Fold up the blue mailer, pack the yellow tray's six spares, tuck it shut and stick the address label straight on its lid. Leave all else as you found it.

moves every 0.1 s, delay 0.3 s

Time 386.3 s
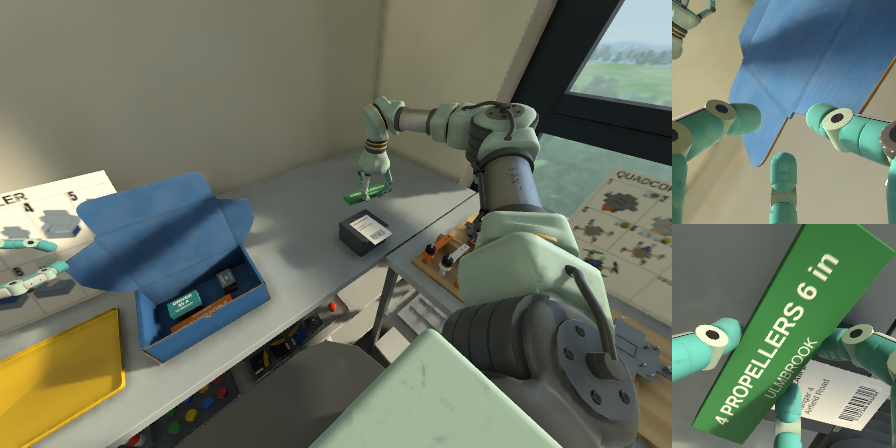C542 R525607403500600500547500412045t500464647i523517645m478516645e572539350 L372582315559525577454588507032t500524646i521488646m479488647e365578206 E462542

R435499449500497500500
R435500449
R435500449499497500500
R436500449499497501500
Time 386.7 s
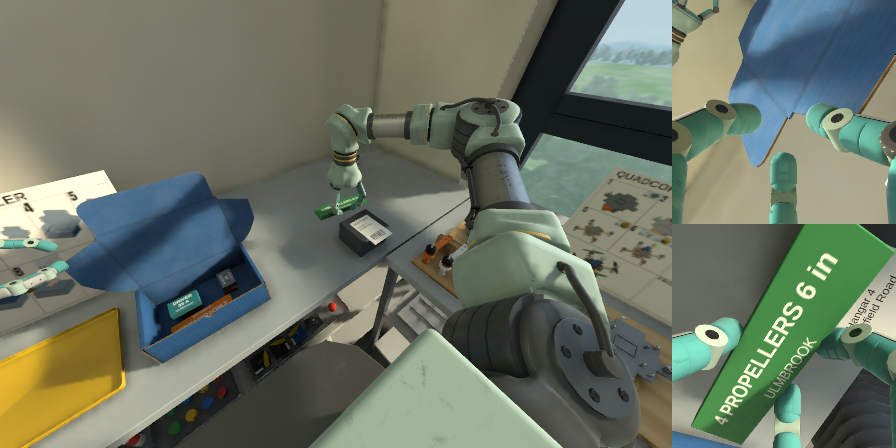C542 R502607386500600501550500413045t500464647i523516645m478516645e566538352 L372582315559525577454588507032t500524646i521488646m479488647e365578206 E462542

R437500449499497501500
R438500448500497501500
R439499447
R439499446500497501500t500511497i501493499m499493499
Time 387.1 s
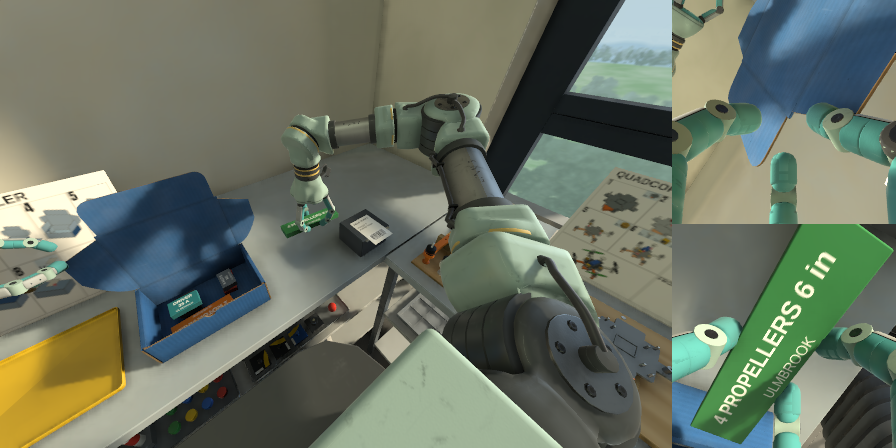C542 R480608369501600500553500415046t500463647i523516645m478516645e550537355 L372582315559525577454588507032t500524646i521488646m479488647e366578206 E462542

R440499445
R440499445499497501500
R441499445
R441500445500497500500
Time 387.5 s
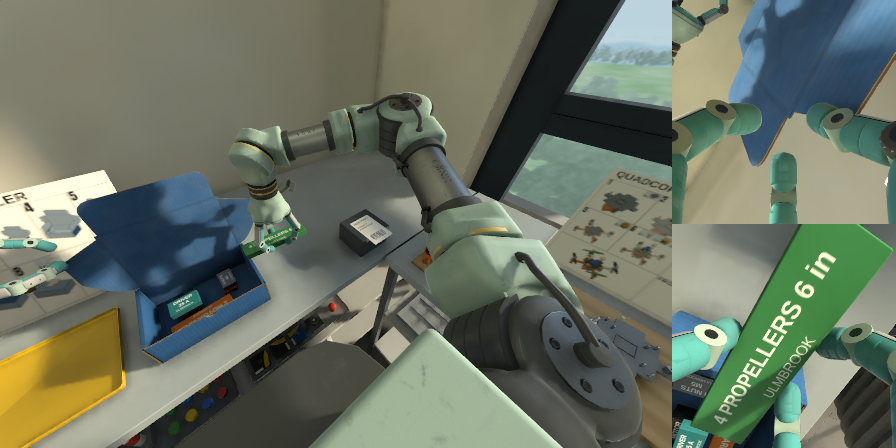C542 R458608351500600500556500417046t500463647i524516645m477516645e530537355 L372582315559525577454588507032t500524646i521488646m479488647e366578206 E462542

R441500445500497500500
R444501447500497501500
R460508461500498501500
R478514478
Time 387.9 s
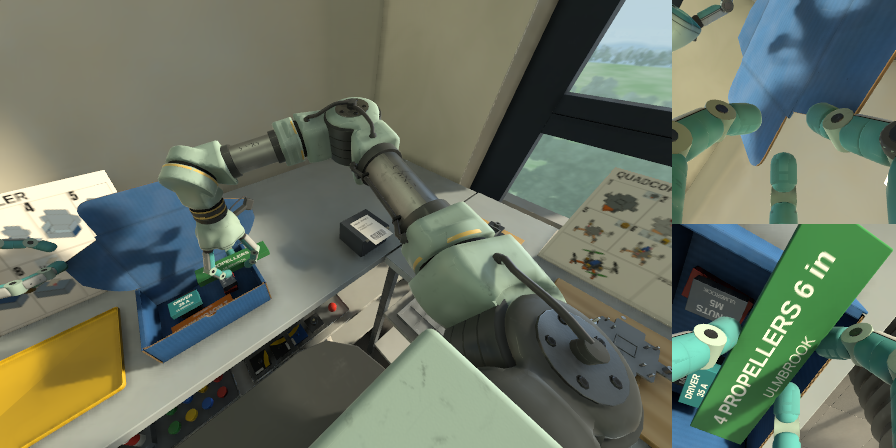C542 R437608332501600500558500418046t500463647i524516645m477516645e508537350 L372582315559525577454588507032t500524646i521488646m479488647e366578206 E462542

R494513493500499501500i502493499m498493499
L504498501500500500500
hold
R502499500
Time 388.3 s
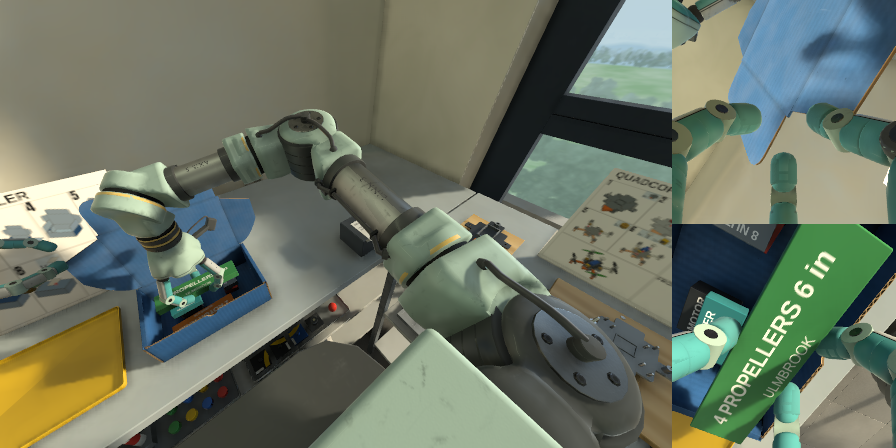C542 R424612320501600500560500420046t500463647i524516645m477516645e491540342 L372582315559525577454588507032t500524646i521488646m479488647e366578206 E462542

hold
hold
hold
R502499501
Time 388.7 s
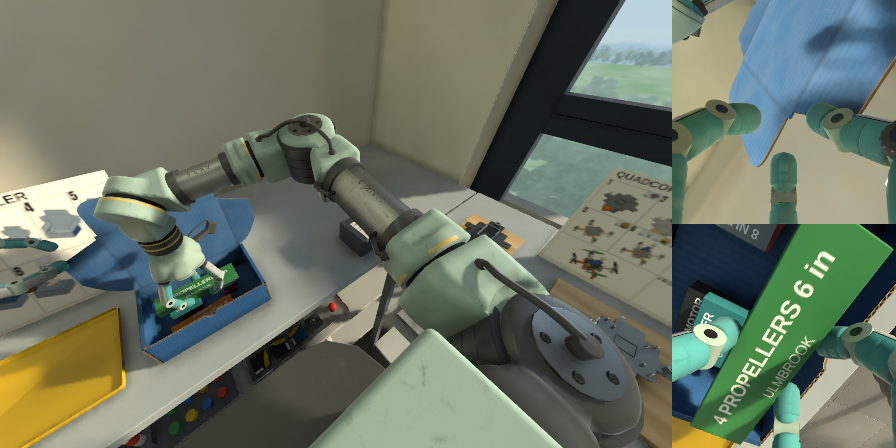C542 R424613320500600500560500420046t500463647i524515645m477515645e490541341 L372582315559524577454589507032t500524646i521488646m479488647e366579206 E462542

R503498502 L502498500
R503498501
hold
hold
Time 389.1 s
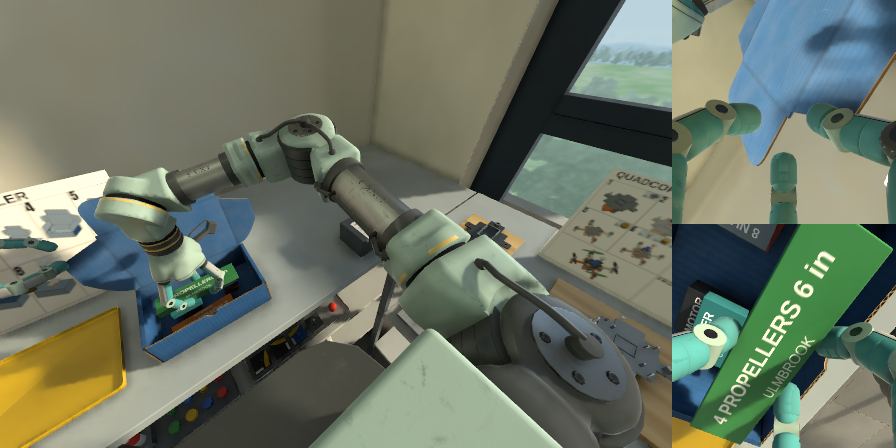C542 R424613320500600500560500420046t500463647i524515645m477515645e490541342 L372582315559524577454589507032t500524646i521488646m479488647e366579206 E462542

hold
E502500
R502499500 E516500
E544500
E579500
E611500
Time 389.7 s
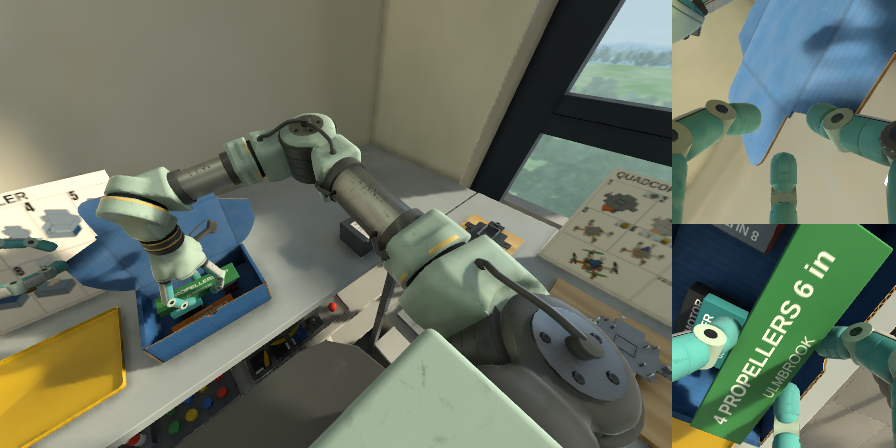C542 R424613320500600500560500420046t500463647i524515645m477515645e490541342 L372582315560524577454589507032t500524646i521488646m479488647e366578206 E462542

E631500
E634500
E619500
E587500
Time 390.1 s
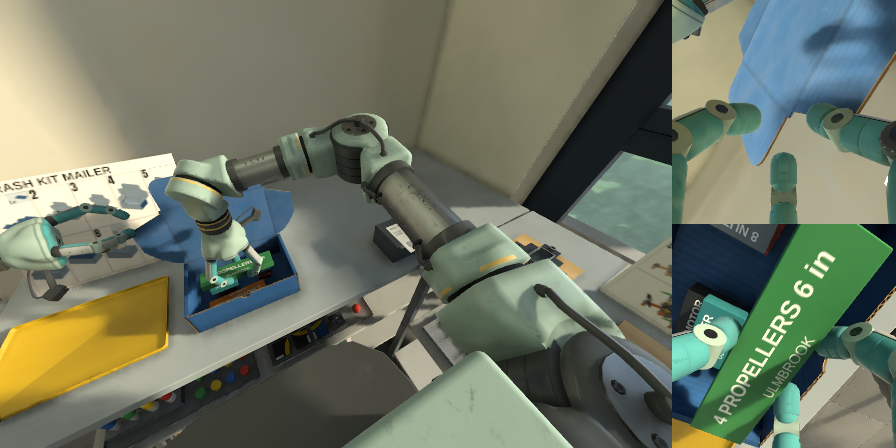C542 R448613335500600500539500408046t500463647i524515645m477515645e517541341 L396582343576524560457589518032t500524646i521488646m479488647e364578238 E476542

hold
hold
hold
hold
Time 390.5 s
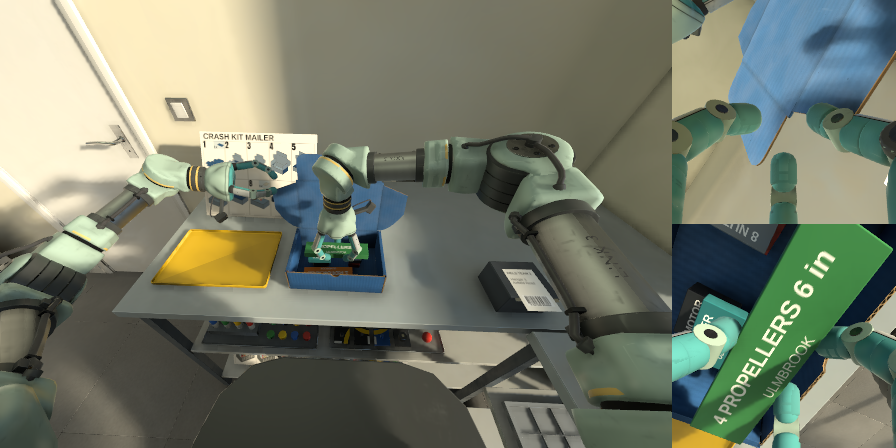C542 R505613347500600500490500400046t500463647i524515645m477515645e568541318 L463582378596524516471589536032t500524646i521488646m479488647e385578302 E505542

hold
hold
hold
R502503496496499501500
R503510494492498502500
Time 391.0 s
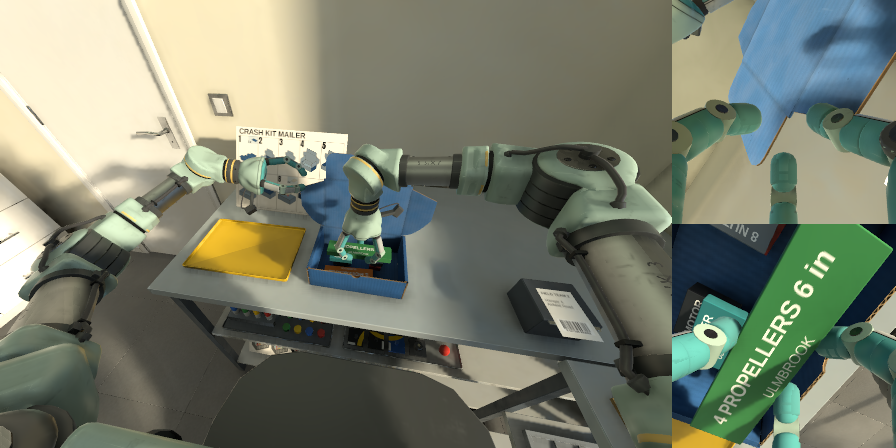C542 R514613346500600500482500402046t500463647i524515645m477515645e575541312 L475582381597524508474589539032t500524646i521488646m479488647e391578311 E509542

R503524494490498502500
R503535495491498502500
R502539496
R502535497
R501525498500500500500m497493500
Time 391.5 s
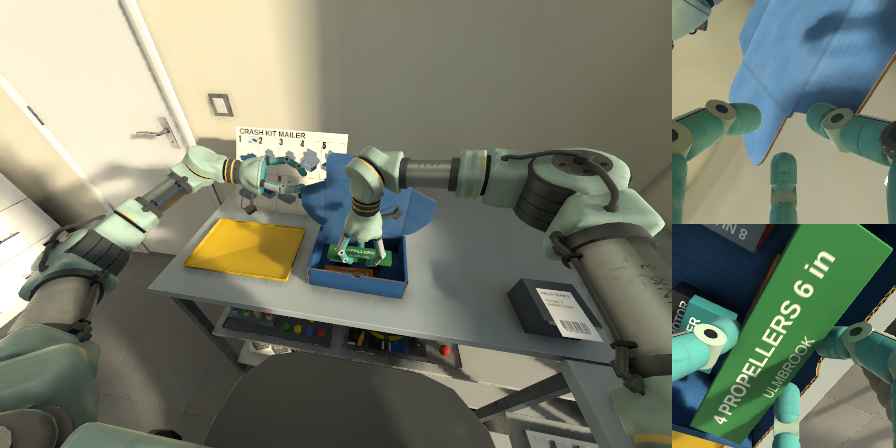C542 R515616345498600493484493402046t500463647i524515645m477515645e575544313 L475582381597524508474589539032t500524646i521488646m479488647e391578311 E509542

R501517498t500509497i500496500m499497500
Rt500503499i500498500m499498500
Rt500499500i501500500m499500500
R501499499t500498500i502501500m498501500
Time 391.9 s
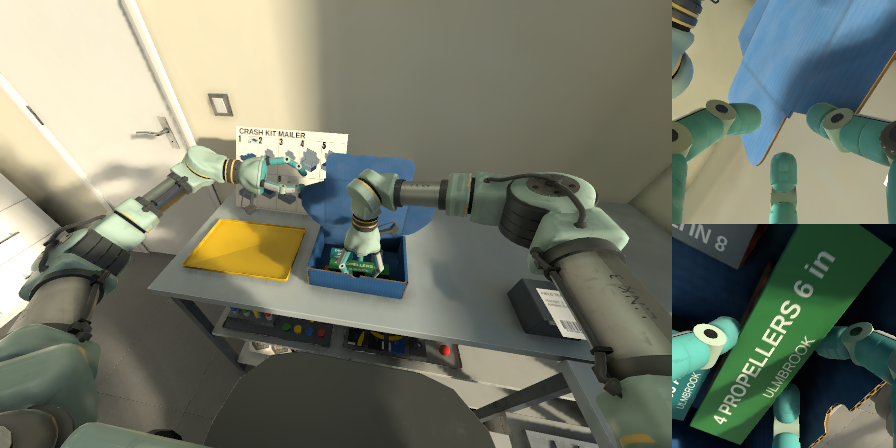C542 R515629344498599488485487402046t500463647i524515645m477515645e574553313 L475582381597524508474589539032t500524646i521488646m479488647e391578311 E509542

Rt500497500i504501500m497501500
Rt500496500i505502500m496502500
Rt500493500i511505501m488505501
Rt500496500i510504501m489505501
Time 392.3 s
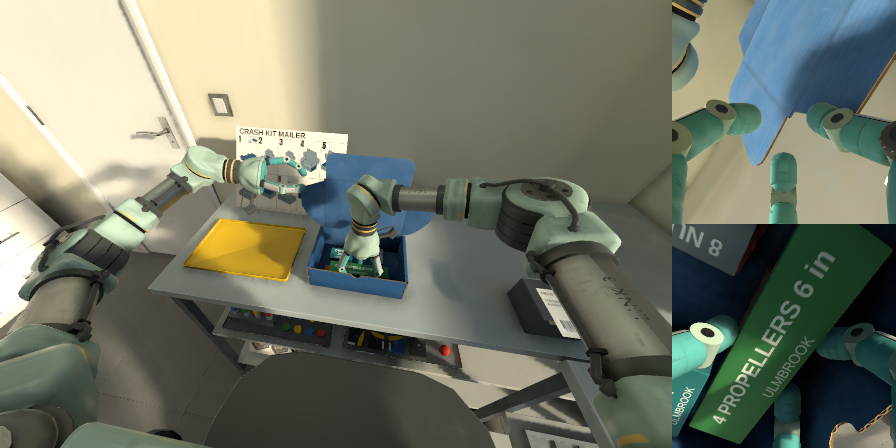C542 R515631344498599488485488402049t500460647i524517645m477516645e574554314 L475582381597524508474589539032t500524646i521488646m479488647e391578311 E509542

Rt500499500i508503501m491503501
Rm495502501
Rt500501500i502501501m496502501
Rt500501500
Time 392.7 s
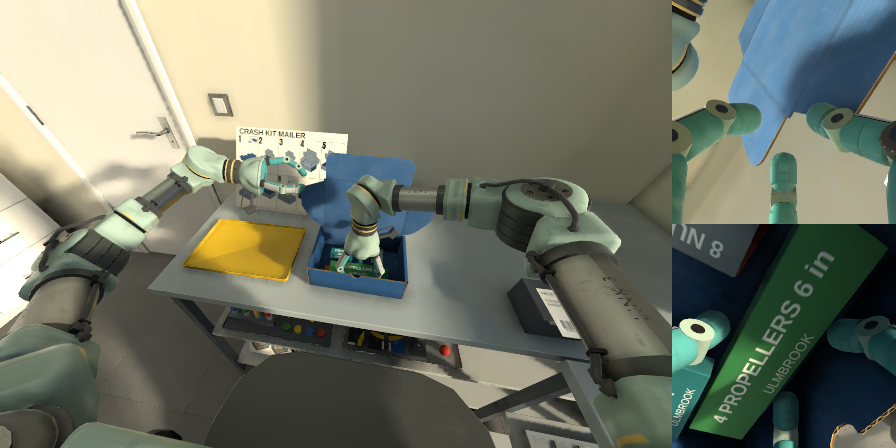C542 R515631344498599488485488402067t500454647i534521646m467520646e574555314 L475582381597524508474589539032t500524646i521488646m479488647e391578311 E509542

Rm497502500
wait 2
R501491499
R501483500
R501469502
R503459502t500503500i498498500m503499500
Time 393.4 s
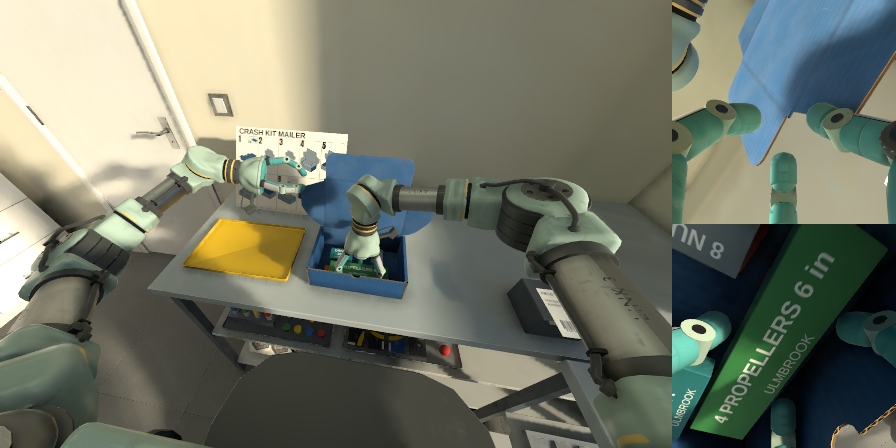C542 R515631344498599488485488402073t500456647i538522647m461522647e574555314 L475582381597524508474589539032t500524646i521488646m479488647e391578311 E509542

R511449501501498503500t500504499i496497499m504498499
R523446498503494506500t500503500i497498500m503499500
R546457496507488513500t500504500i497498500m504498500
R567473494511483519500t500502500i498499500m502499500 L502498499500501500500
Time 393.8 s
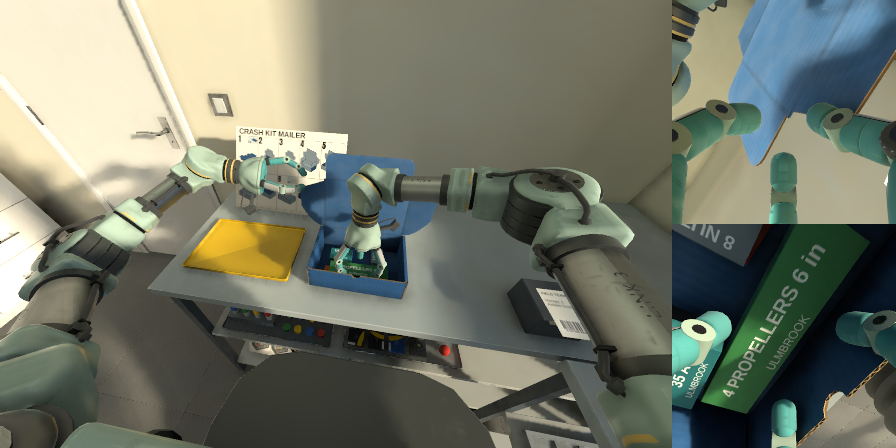C542 R515623345498599488485488402072t500456647i538522647m461523647e574549313 L475582381597524508474589539032t500524646i521488646m479488647e391578311 E509542

R583488494514480523500t500506499i493496499m507496499 L503499503500503500500
R588492494516478524500t500505500i496498500m504497500 L504499509500506500500
R587493495518478523500t500504500i496498500 L505499517500510500500
R584492498520479523500t500504501i497498501m503498501 L504499522499513500500
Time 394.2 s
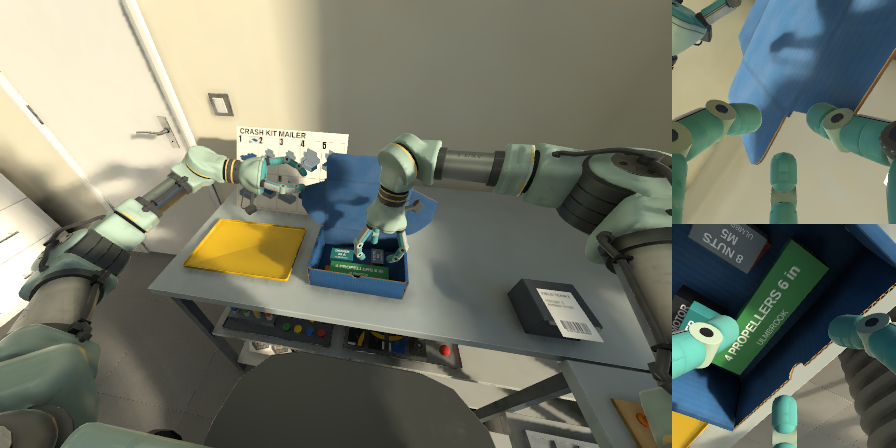C542 R528608345486599494498494400063t500461647i534519646m465521646e593542306 L475582381597524508475589539032t500524646i521488646m479488647e392578311 E509542

R578489509523479523500t500504500i496498500 L504499522499513500500
R571486524525479523500t500505500i496498500m504498500 L504498517500510500500
R554481543528480521500t500505500i496498500m504497500 L503498509
R536478557528482519500t500505500i496498500m504497500
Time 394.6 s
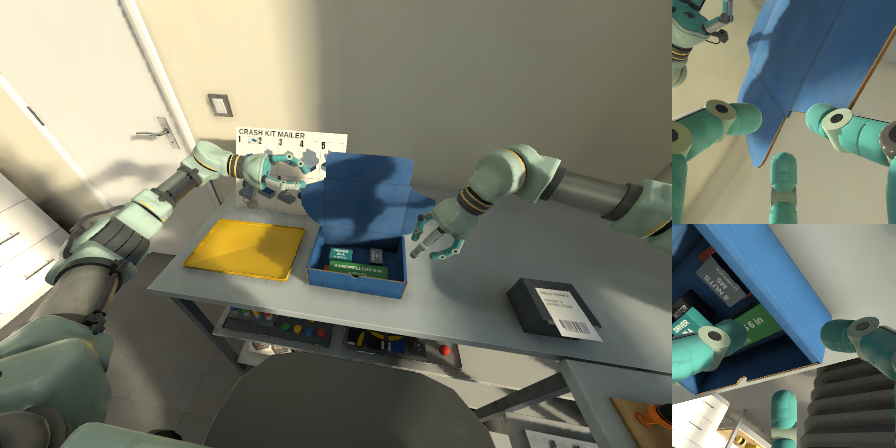C542 R556605344459591507522517404052t500466647i529516646m469518646e623550284 L476582386597524498479589541032t500524646i521488646m479488647e400576319 E509542

R519481556525486515500t500505500i496498500m504498500
R509487546519490511500i496498500m505498500 L498499498500500500500
R504494527512495507500m505498500
R501496512t500503499i496497499m504498499
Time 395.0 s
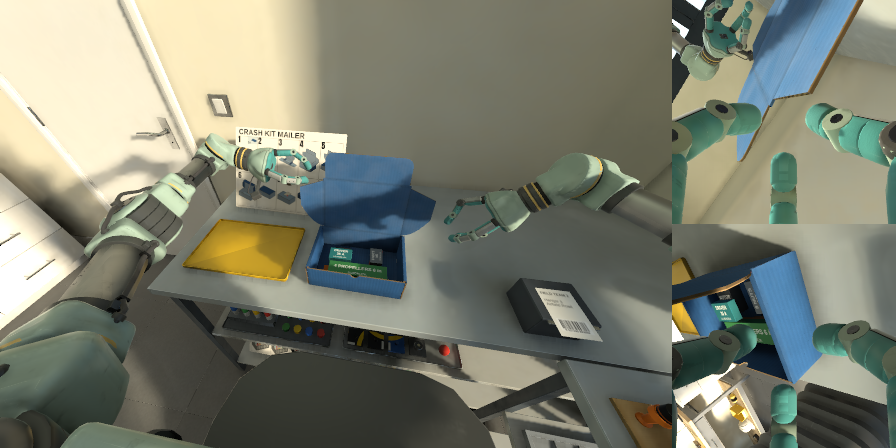C542 R576600357434572520534552421041t500473647i524514647m474515647e628558275 L476582390596524489482589542032t500524646i521488646m479488647e411570326 E509542

Rt500501500i499499500m501499500
hold
hold
R499499499 L500499498
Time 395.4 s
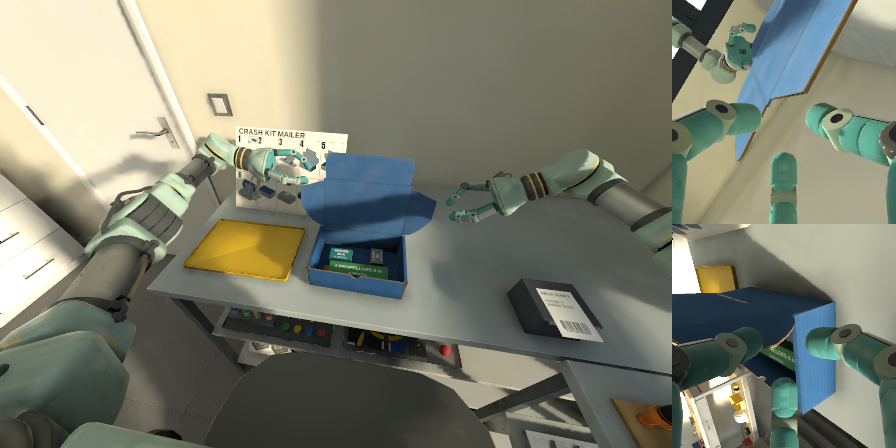C542 R579596369425561525534568435031t500477646i520512646m479512646e623562283 L477582390596524489483589542032t500524646i521488646m479488647e412570326 E509542

Rm501500500
R498499499500501499500 L502499498
R494499498500503499500 L507498497
R488498497501507498500 L513498496
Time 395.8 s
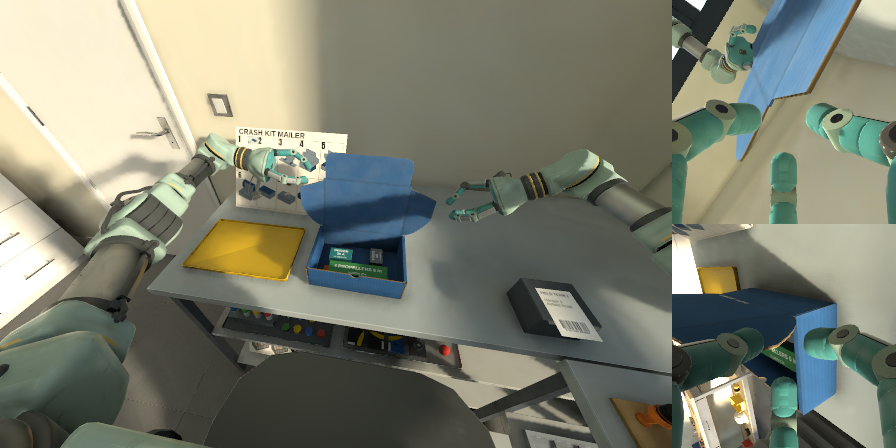C542 R579596369425561525533569435030t500477647i520511646m479512647e623562283 L477582390596524489482589542032t500524646i521488646m479488647e411570326 E509542

R481498495501511497500 L520498494499500500500
R476497495502513497500t500502499i498499499m502499499 L525499494
R473497496502513497500t500505498i494497497m506496497 L528499494
R472497498502511498500t500501500i499499500m501499500e503496496 L529499494499500500500
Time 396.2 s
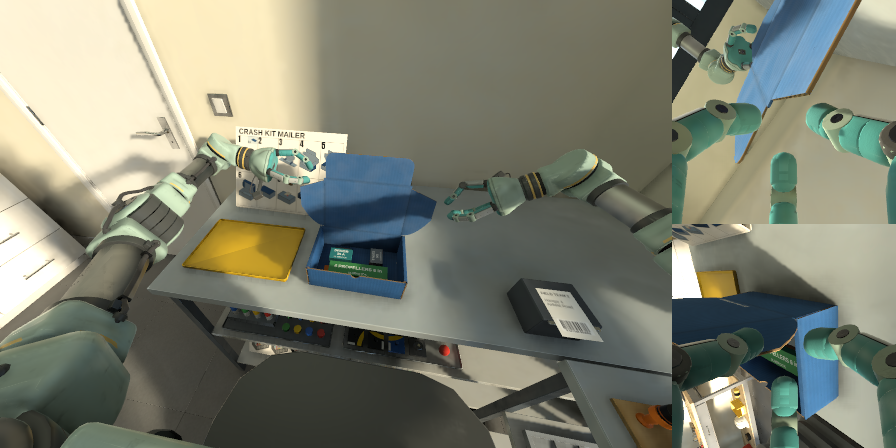C542 R577596369426561528532568434030t500477647i520511646m480512647e624562282 L478582390596524489483589542032t500524646i521488646m479488647e412570326 E509542

R472498500501507499500t500508497i490494495m510494495 L528498494
R474498502t500499501i502501501m498501501 L526498493
R479499502500501500500t500505499i494497498m506496498 L521498494
R484499502t500497502i504503503m496502503 L516499495503501500500
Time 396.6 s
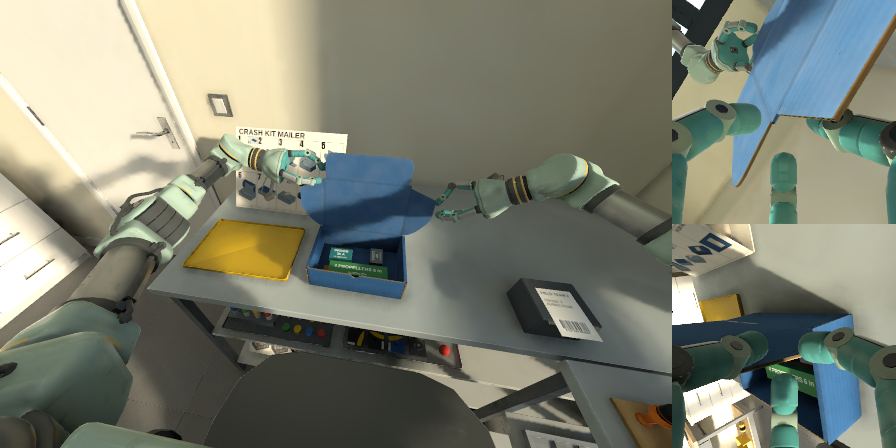C542 R569596369434563540525569431023t500480645i516509645m483510645e627562278 L487582389596524489482589541032t500524646i521488646m479488647e414572327 E509542

Rt500502501i500500502m500500502 L509497498510503499500
Rt500502501i500500502m500500502 L505495499519505498500
Rt500504501i498498501m503499501 L502493501526506497500
Rt500504500i497498500m504498500 L502493501529507496500
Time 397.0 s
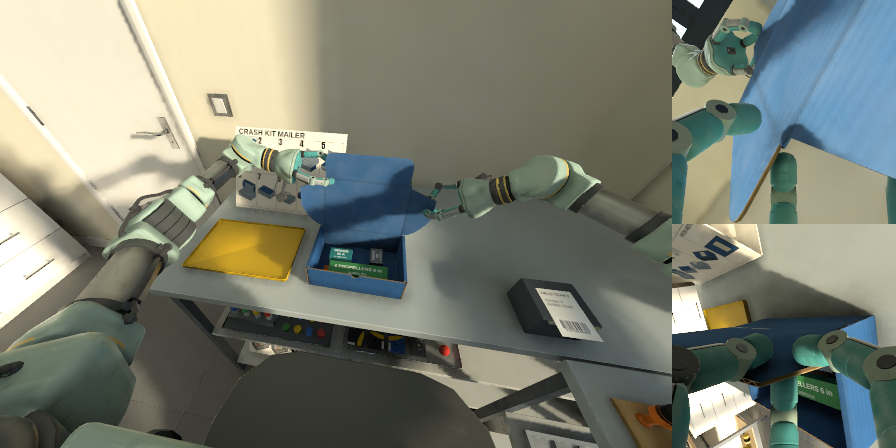C542 R561596370435563542523569431015t500483645i513508644m487508644e626560279 L496582388596524489482589541032t500524646i521488646m479488647e416574327 E509542

Rt500505500i496498500m504498500 L502493501528507496500
Rt500505500i496498500m504497500 L502494500526506497500
Rt500505500i496498500m504497500 L501494499525506497500
R500500498t500505500i496498500m500500499 L500494496526505497500
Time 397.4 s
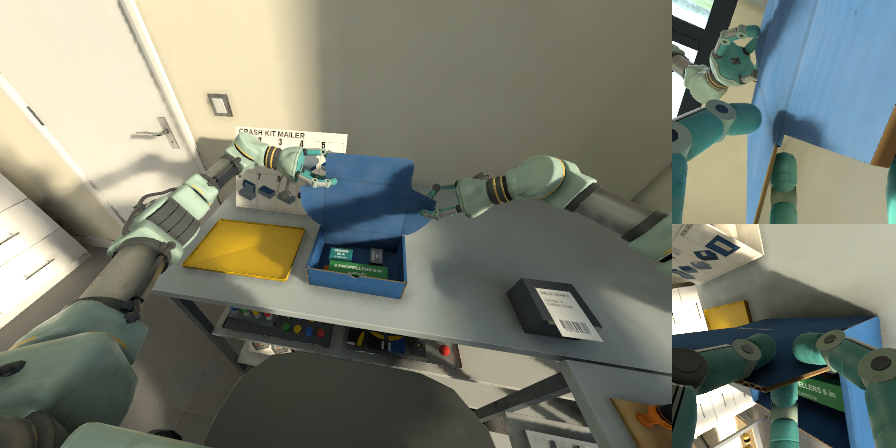C542 R560596370435563542523569431013t500486647i513507646m487508647e625560280 L497580388596524488488576564032t500524646i521488646m479488647e418573328 E509542

Rt500506499i496497500m500500499 L499494494528503497500
Ri495497500 L499495492532501496500i499501500
R499499499t500504497i495497497m506497497 L499495491537500496500i498502500
Rt500513492i484491488m518490489 L499496491541500497500i498504500
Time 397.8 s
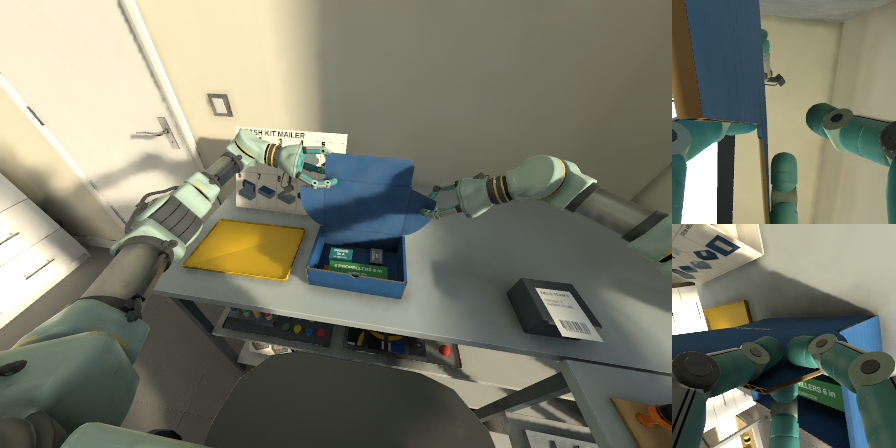C542 R560596370435563542523569431006t500491647i509505647m489506647e625560280 L498579389596524489497553585033t500524646i522487647m479488647e419572328 E509542

Rt500521486i474485478m528484480 L500497490543499498500m500497499
Rt500523485i472484476m528484478 L501498490545499500500i497507498m501496499
Rt500517490i479488484m520488486 L501500488547499501500i497509498m501495499
Rt500516490 L501501488548499502500i497509498m502494500
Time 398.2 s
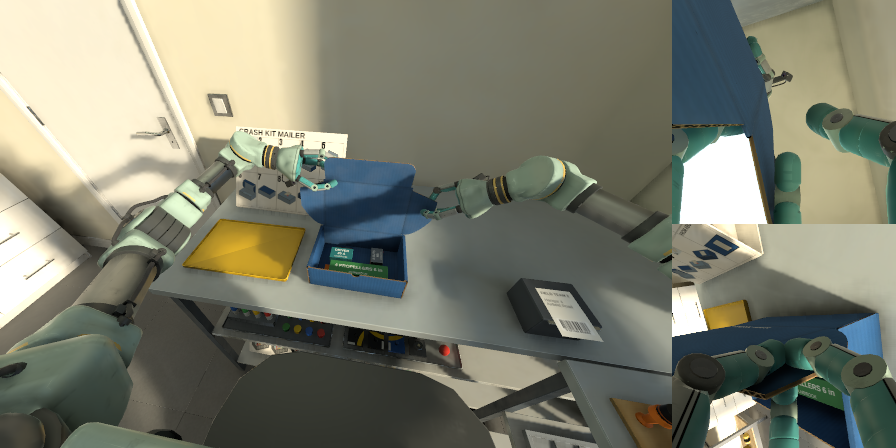C542 R561596370435563542523569431001t500494646i506504646m490506646e626561280 L497577387597523497499514599035t500524646i522482648m478491647e412577325 E509542

L501503488547498502500i498510498m502493501
L500504489546498502500i499510498m502493501
L501506489545497502500i500511499
L500507489544496502500i502510499m501495501
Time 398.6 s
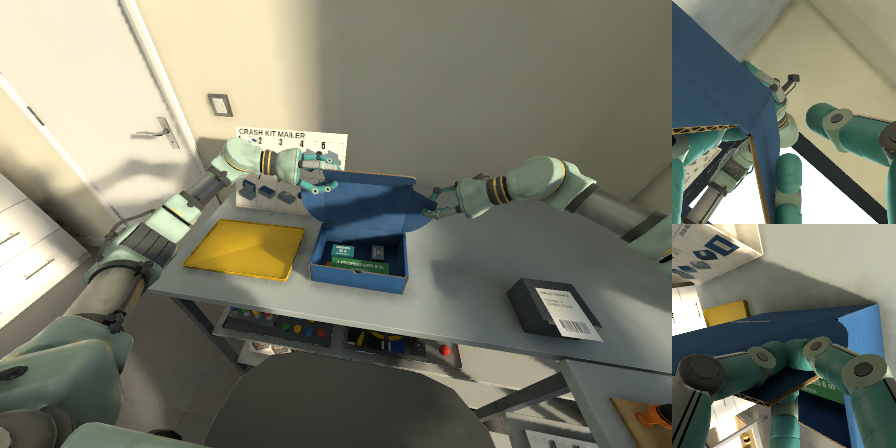C542 R561596370435563542523569431000t500495646i506503646m491506645e625561280 L498577384597522510499462592033t500524646i519482647m478491645e405583320 E509542

L501508490542495503500i504510500
L501509491539495503500i505510500
L501510493532495503500i505509500m499494501
L501510494525495503500i504507499m498493501
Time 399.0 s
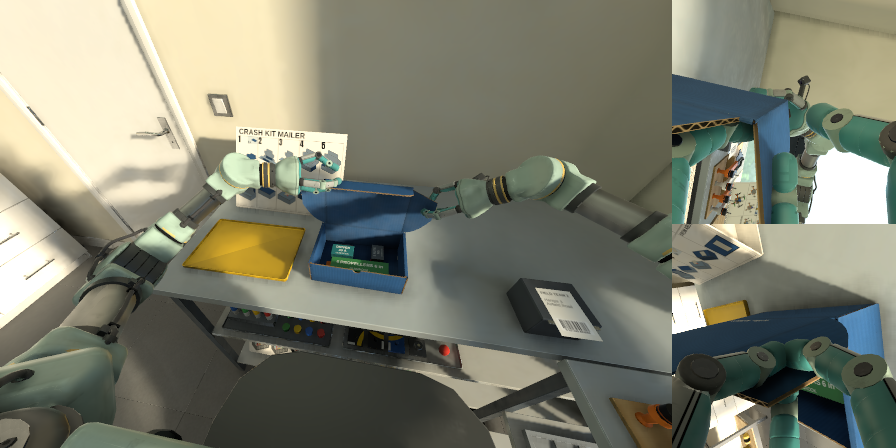C542 R560596370435563542523569431000t500495646i506503646m491506645e625561280 L498578381596516522499420560029t500524646i516487646m480489646e400591314 E509542

L501508495517496502500i503505499
L501504497m497492502
L500499500497501500500i502503499m496491502
L499494503484504499500m496490503
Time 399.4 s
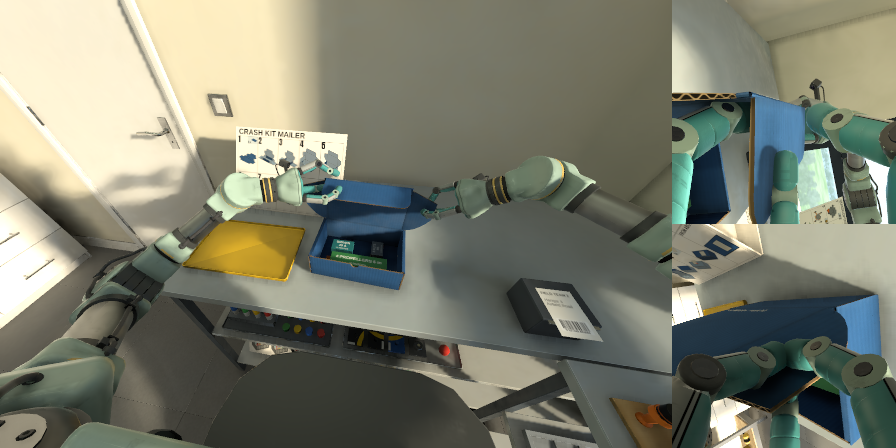C542 R560596370435563542523569431000t500495646i506503646m491506646e625561280 L498581378594508532500403524029t500524646i521491647m481490646e398598308 E509542

L498490506471506497500i502502499
L498488508459506496500i501501499m496490502
L498489510447504494500i501501500
L498491512438502494500
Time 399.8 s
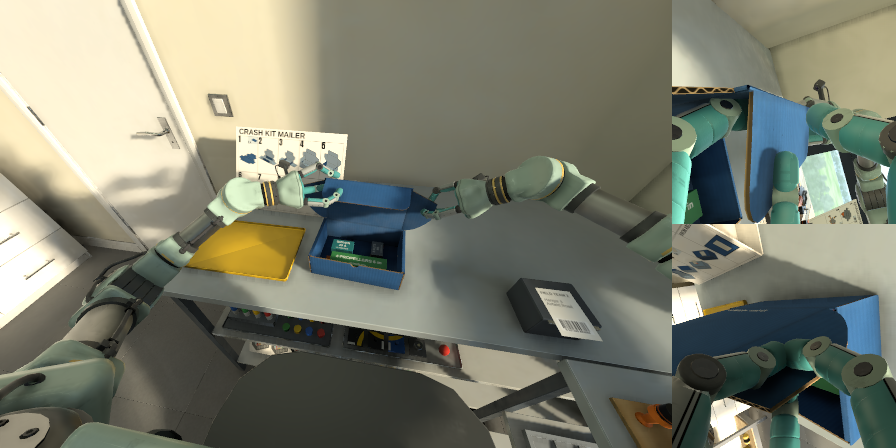C542 R560596371435563542523569431000t500495646i506503646m491506646e625561280 L498581378594508533500403523031t500524646i522492646m480489646e398598308 E509542

L498495512433499494500i500500501m500496500
L498498512433497494500i500499501m501499500
L498502510437495495500i499497500m503500499
L493504508445494495500i498497500m503503499
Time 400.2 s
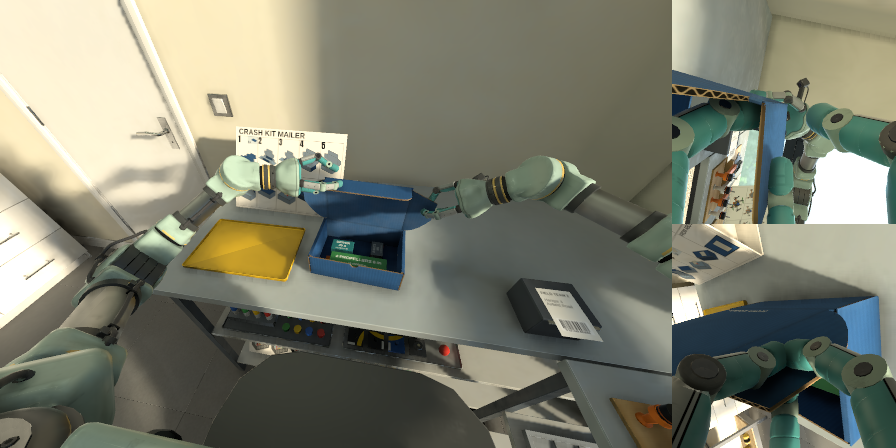C542 R560596370435563542523569431000t500495646i506503646m491506646e625561280 L498578381596517520497431572036t500524646i522492646m476483648e401589315 E509542

L483504507458495497500i499497500m502506499
L469502507472496498500
L457501508488498500500m501504499
L452501507503501503500
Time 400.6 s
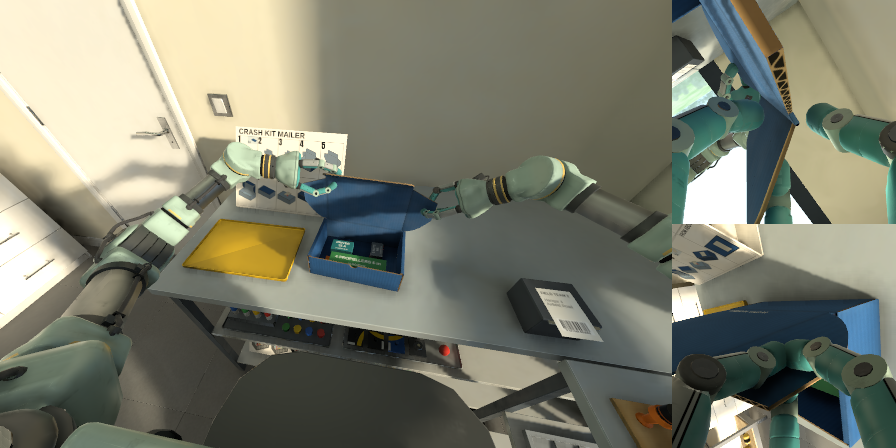C542 R560596370435563542523569431000t500495646i506504646m491506646e625561280 L497579385597522509490500600035t500524646i522489646m478482647e405583320 E509542

L456502504520506508500
L465504501532511513500t500499500i499500500
L474506498539515516500
L480506497540517517500
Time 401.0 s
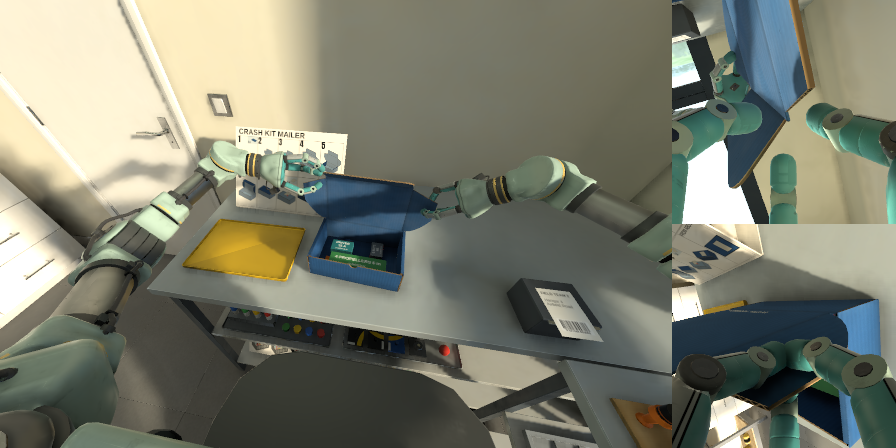C542 R560596370435563542523569431000t500495646i506504646m491506646e625561280 L484581388597523508487523596033t500524646i521488646m479487646e401580319 E509542

L482507496540519517500
L482507497540520517500t500499500i499501500m501501500
L482507497539522517500t500496499i495504498m505503498
L484509497537524516500t500500501i500501500m501501500
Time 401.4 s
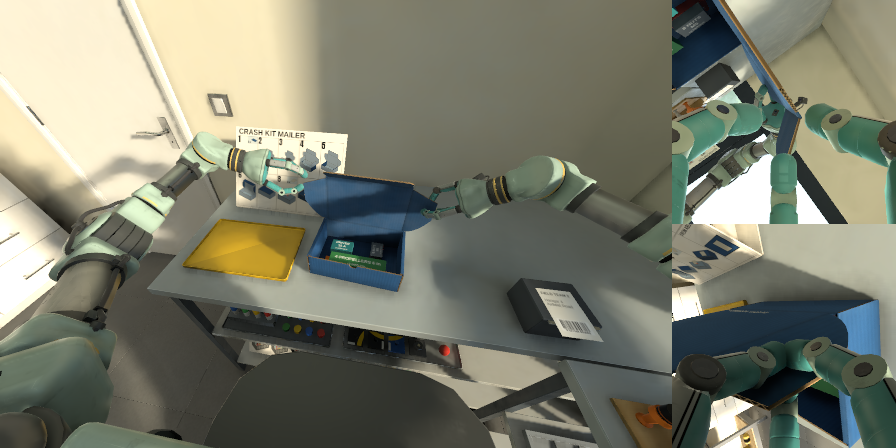C542 R560596370435563542523569431000t500495646i506504646m491506646e625561280 L474583389593536505502481598032t500523646i520488646m479488646e399574319 E509542

L486513498535525515500t500501501
L489519501529522513500t500502500i502498501
L496523503519515509500
L501521504
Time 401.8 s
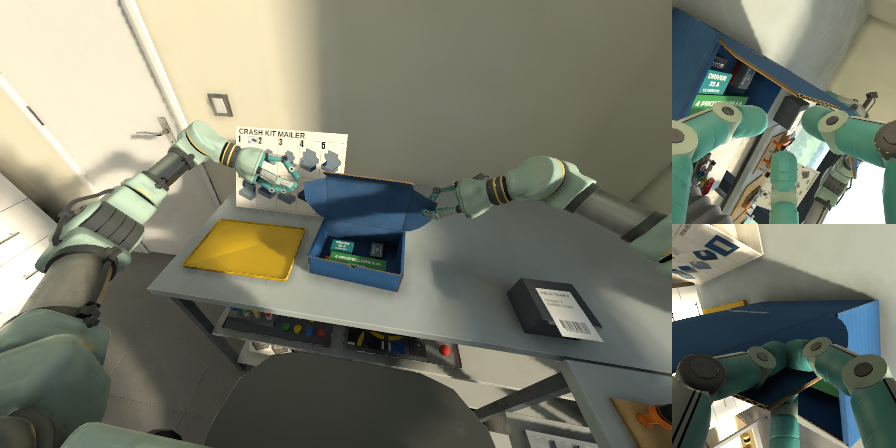C542 R560596370435563542523569431000t500495646i506504646m491506646e625561280 L467587388585552503532443576026t500521646i518490646m482489645e398568319 E509542

L503514502
hold
hold
L500498498
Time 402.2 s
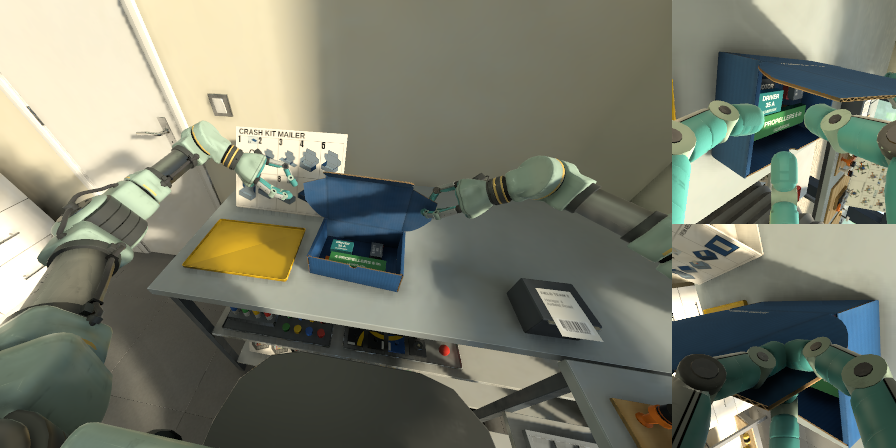C542 R560596370435563542523569431000t500495646i506504646m491506646e625561280 L465594389579562501553431550029t500523646i520488646m480489646e400567321 E509542

hold
hold
hold
R498498498
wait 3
L502499501502503499500
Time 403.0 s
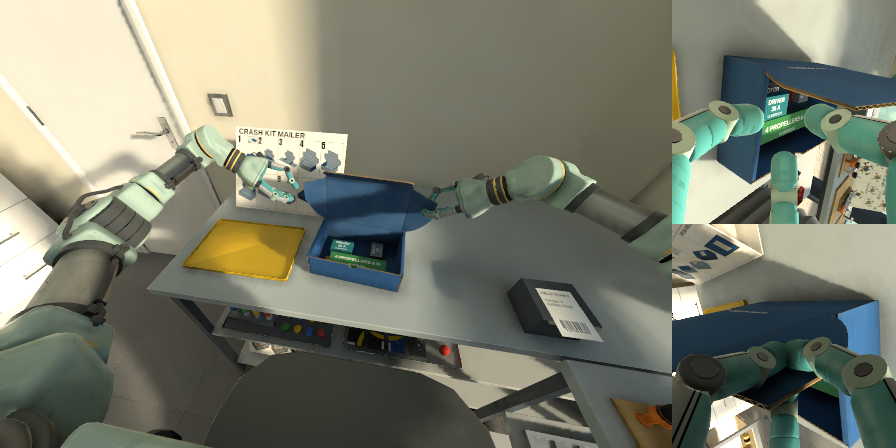C542 R560596370435563542523569431000t500495646i506504646m491506646e625561280 L465596390579562501553431550029t500523646i520488646m480489646e400568321 E509542

L504499505504506498500
L508499510506511497500
L511499513507513496500
L517498510507513496500t500496499i495503498m505503498
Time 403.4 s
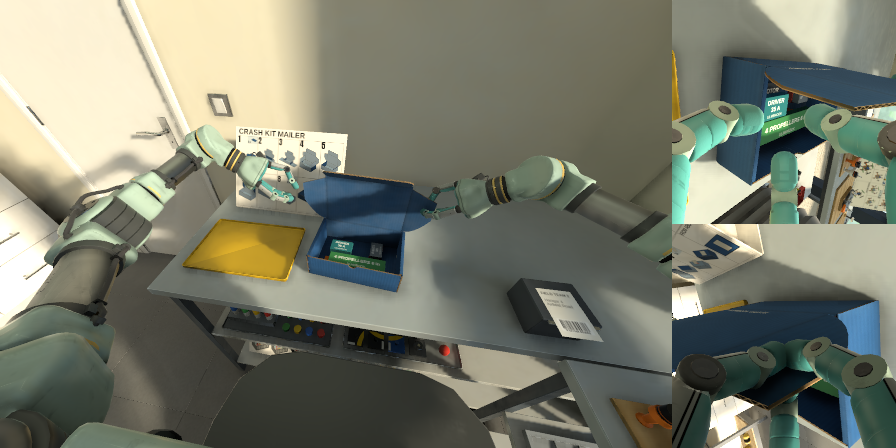C542 R560596370435563542523569431000t500495646i506504646m491506646e625561280 L465596390579561501553431548029t500523646i520488646m480489646e401568321 E509542

L522498505506511497500t500497500i498502500m502501500
L527498497t500496499i494504498m505503498
L528499491502503500500t500489495i486508493m513508493
L525499489t500499500i498501500m502501500
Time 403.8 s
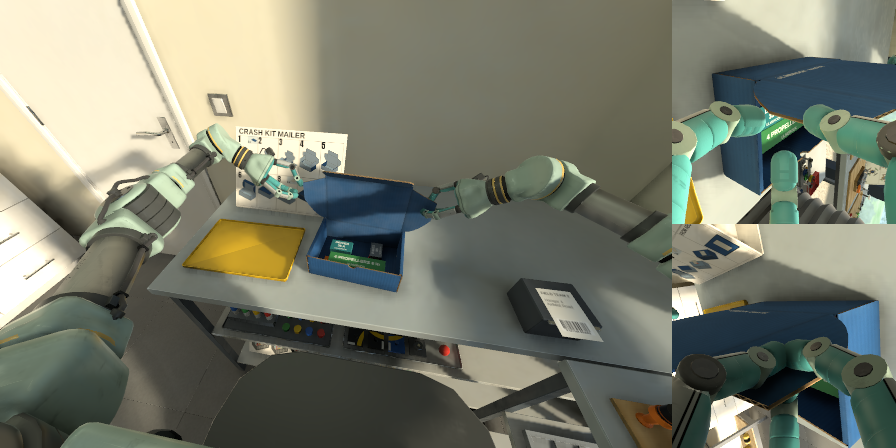C542 R560596370435564542523569431000t500495646i506504646m491505646e625561280 L469596394581558493556425535025t500521646i518490646m483490645e412565327 E509542

R500498498502500500500 L519499490t500495498i494503497m506503497
R500498498507496499500 L512498493t500502503i507496504m493495504
R501499497513493498500 L505499495500499500500t500500502
R500499497512494498500 L501500494502493501500t500500503
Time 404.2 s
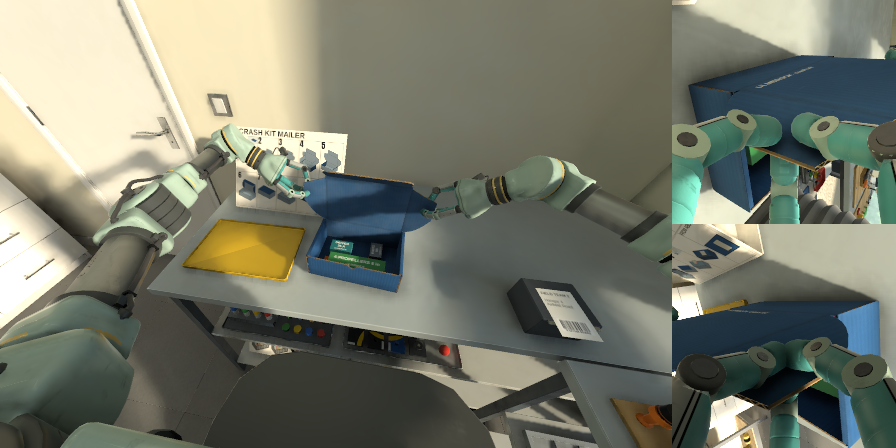C542 R560596370435563542523569431000t500495646i506504646m491506646e625561280 L478596393581558491557424530010t500515644i510494643m489494643e416566328 E509542

R499499497508498498500m521488485 L500500492503486502500t500497501
R497499496502503499500 L500500489504480503500t500495500
R494500493498512498500 L501499486501476504500t500494500m499500501
R491500491495520498500 L502499484498474504500t500495500e470513481
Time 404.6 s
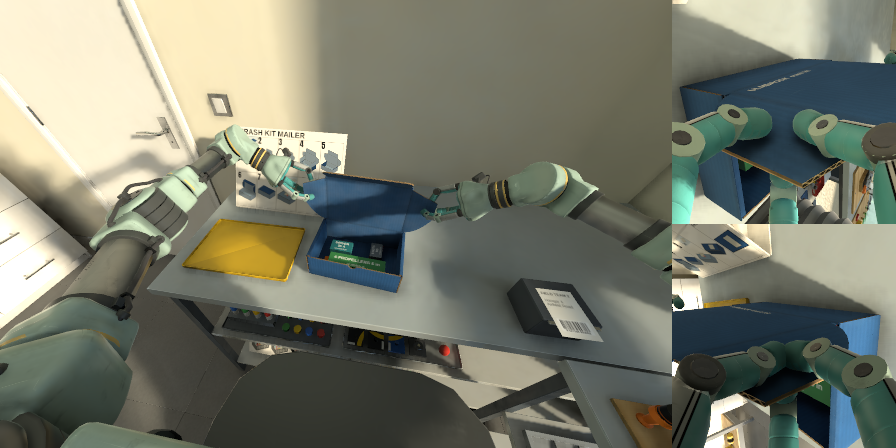C542 R560596370433559545528576441000t500495646i505504646m490505646e626563278 L480596392581559495557424532018t500515647i515491646m484490646e414568327 E509542

R488500488492525499500 L504499482494473504500t500494499
R487500488490527501500t500519488i477487481m524487483 L506498483491473503500t500492495i490506495m511507494
R486500488489527505500t500521486i474485478m526485480 L507499483488473501500t500485490i478512487m522513486
R486500490488527508500t500523484i472484475m528483477 L507499484485474499500t500480485i472516479m528516479
